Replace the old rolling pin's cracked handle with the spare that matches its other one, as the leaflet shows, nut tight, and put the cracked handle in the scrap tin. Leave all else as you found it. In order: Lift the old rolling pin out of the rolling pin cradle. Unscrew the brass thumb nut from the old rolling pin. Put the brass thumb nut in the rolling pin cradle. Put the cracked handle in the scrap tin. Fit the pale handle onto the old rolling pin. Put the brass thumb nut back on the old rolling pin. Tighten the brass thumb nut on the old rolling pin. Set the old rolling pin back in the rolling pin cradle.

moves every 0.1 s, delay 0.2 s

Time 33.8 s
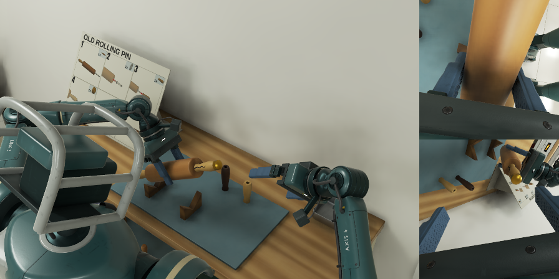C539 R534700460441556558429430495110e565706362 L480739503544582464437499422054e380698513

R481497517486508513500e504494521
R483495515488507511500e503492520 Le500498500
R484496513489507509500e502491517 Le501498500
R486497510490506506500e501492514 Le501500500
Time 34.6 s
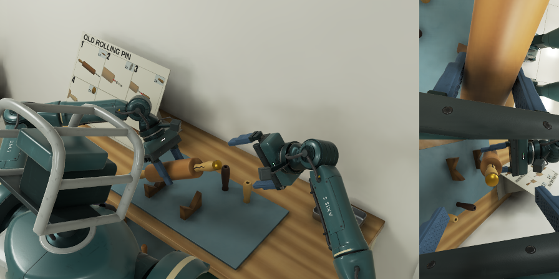C539 R520697471436557552453418533110e567698376 L479740503544582464437500422054e380698513

R498500501
hold
hold
R500500499500500500495
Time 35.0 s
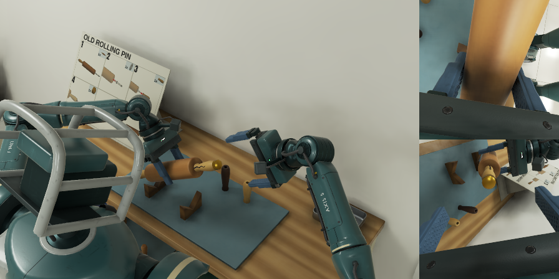C539 R519696472436558551455418536110e567698378 L480739503544582464437500422054e380698513

R499500500498501501500
R499501501496503503492
R498502501494506505500
R497503501491509508495
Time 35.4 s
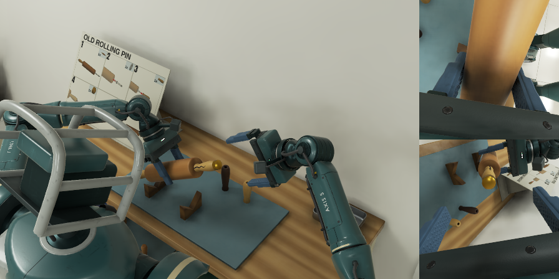C539 R519697472436558551457419539099e567698378 L479739503544582464437500422054e380698513

R496502502489510509500
R496502503488510509495
R496503503488511509500
R496503503489511510495
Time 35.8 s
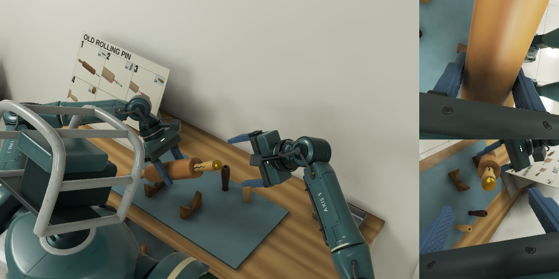C539 R517698473436558551476423559089e567697378 L479739503544582464437500422054e380698513

R496503503489511510500
R496503502488510509495
R496504502488510509500
R496503503488511510495
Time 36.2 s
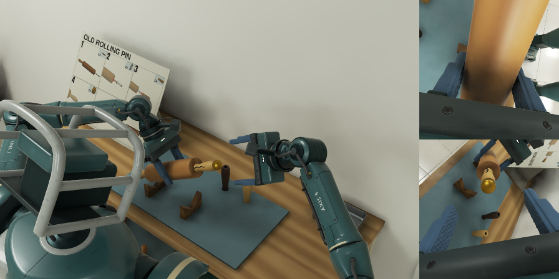C539 R516699475436558551494430572079e567697379 L480739503544582464437500422054e380698513

R496503503488511510500
R496503503488511510495
R496503503489510509500
R497503502489510509495
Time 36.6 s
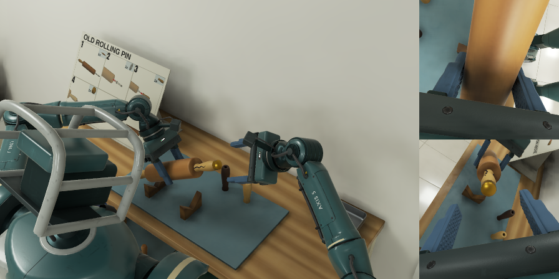C539 R514701476436558551516445582069e567696380 L479739503544582464437500422054e380698513

R497503502488511509500
R497503503488511510494
R496504504488510510500
R496504504488511510495
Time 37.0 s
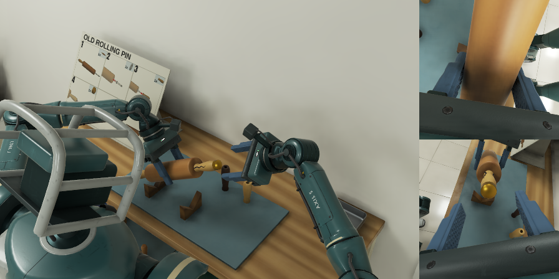C539 R513702477436558551535463586058e566695381 L479739503544582464437500422054e380698513

R496503503488511509500
R496502502489510509495
R496502502489510509500
R497503502488511510500
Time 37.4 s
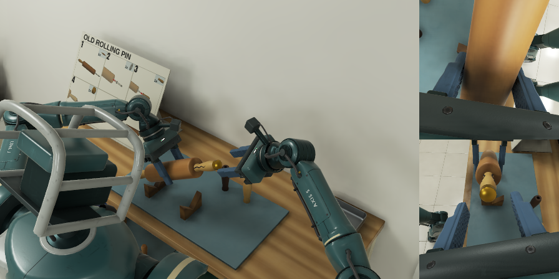C539 R511704479436557551554487583048e566695382 L479739503544582464437500422054e380698513

R497503502488510509500e499493502
R496503502490509508500
R497502502492507506500
R498502501495505505497
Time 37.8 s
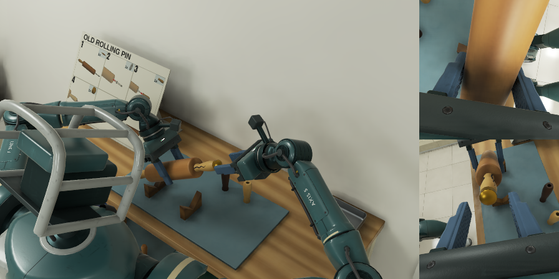C539 R510705480436558551565505576048e566693382 L480739503544582464437500422054e380698513

hold
R500500500499501501500
R500500499
hold
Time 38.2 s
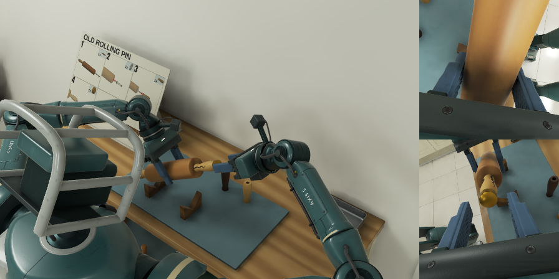C539 R509705480436557551568512572045e566693382 L479739503544582464437500422054e380698513

hold
R500500500
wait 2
R499501500500500500496
R498502501499501500492
R495504502498502501500
R493505504498502502500
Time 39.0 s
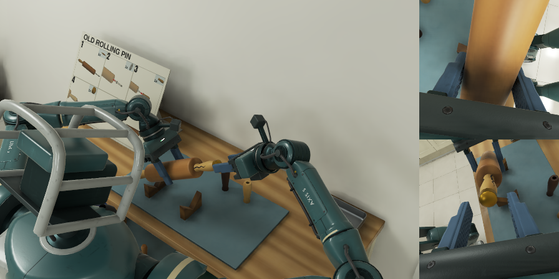C539 R509706480436557551568512572039e566693383 L479739503544582464437500422054e380698513

R493505504498502502500
R494505504497502502500
R495504503498502502500
R497503503499501501497
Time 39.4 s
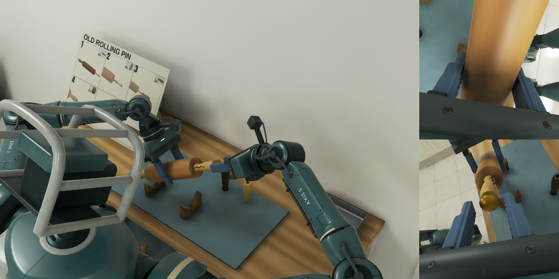C539 R507708482436557551570516570037e566692385 L480739503544582464437500422054e380698513

hold
R499500500
hold
R500500500500501500466
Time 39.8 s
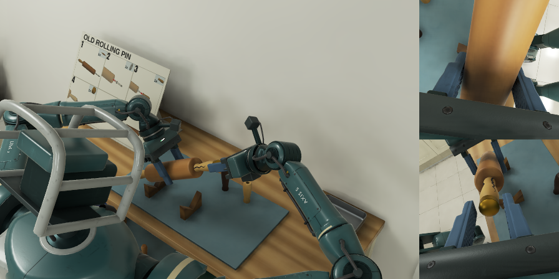C539 R505709483436558551570518569034e566692386 L480739503544582464437500422054e380698513

R500500500
R500500499500500500500
hold
hold
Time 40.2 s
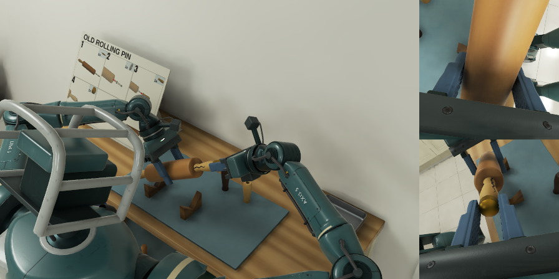C539 R505709483436557551571518568023e566692386 L480739503544582464437500422054e380698513

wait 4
R500499499
hold
hold
R500500499502498499500
R500500499505495496500
R500500499509491492500
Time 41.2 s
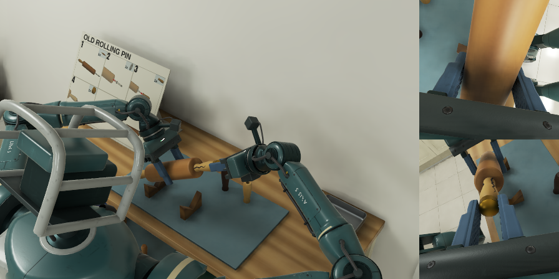C539 R505709482436557551571518568023e566693385 L480739503545582464437500422054e380698513

R500499499513488489500
R500499499516485487500
R500499499519482485500
R500500500520481484500
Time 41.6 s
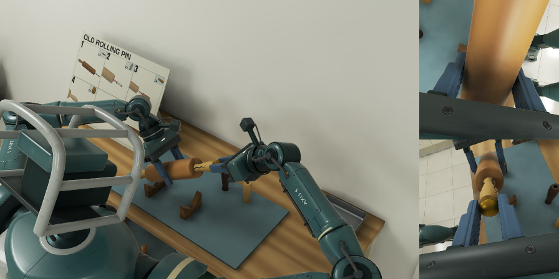C539 R505709482436558551560496580023e566694386 L480739503545582465437500422054e380698513

R500500500520482484500
R500500499519482484500
R500499499519482484500
R500499499520482484500
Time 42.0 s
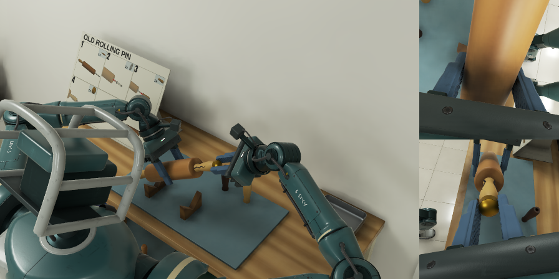C539 R505709483436558551533460586023e566696387 L480739503544582464437500422054e380698513

R500499499520482484500
R500500499519482484500
R500500499519482485500
R500500499517484486500
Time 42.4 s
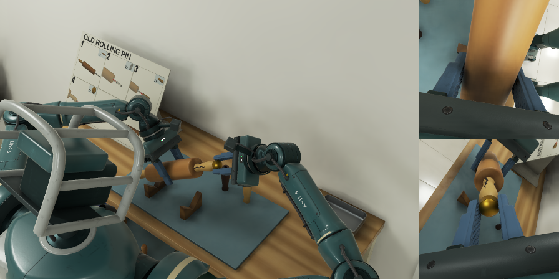C539 R505709483437558552499433574023e566699387 L480739503544582464437500422054e380698513

R500499499514486488500
R500499499511490491500
R500500499507494494500
R500500499503497497500
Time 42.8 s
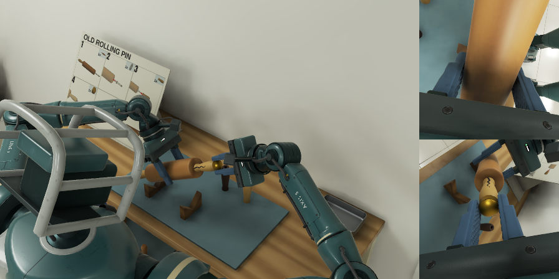C539 R505709483436557551474421556023e566700388 L480739503544582464437500422054e380698513

hold
hold
R500500499503497497500
R500500499508492493500
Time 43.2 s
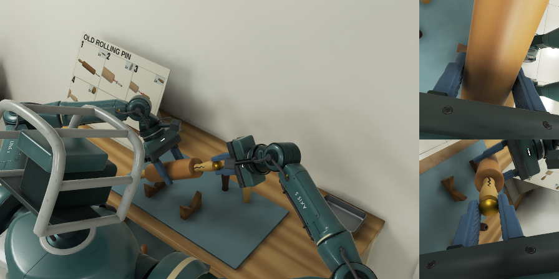C539 R505709483436557551470420552023e566701388 L480739503544582464437500422054e380698513

R500499499515486488500
R501500499521480483500e500503500
R501499499527475477500
R500499499531472474500
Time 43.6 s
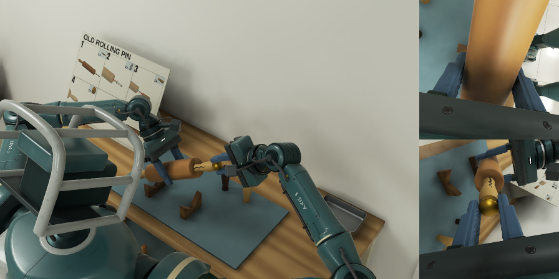C539 R505709482436557551450418528023e566702388 L480739503544582464437500422054e380698513

R500499499533470473500
R501500499534469473500
R501499499533469473500
R501499499534469473500
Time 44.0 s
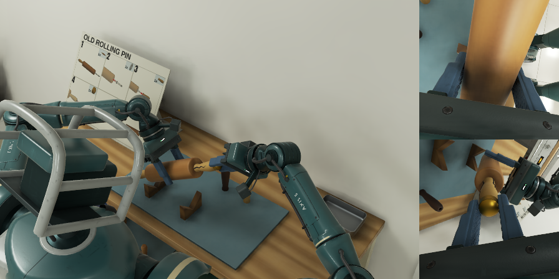C539 R505709482436557552423445467023e566705389 L480739503544582464437500422054e380698513

R500499499534470473500e500506500
R501499499533470473500
R501499499533469473500
R501499499533470473500
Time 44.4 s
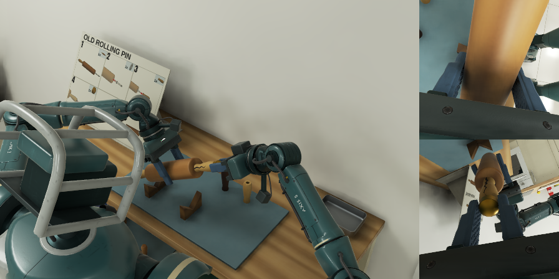C539 R505709482437557552438502422023e566708391 L480739503544582464437500422054e380698513

R501499498533470473500
R501498498534469473500
R501498499533469473500
R501499499533469473500e499504502
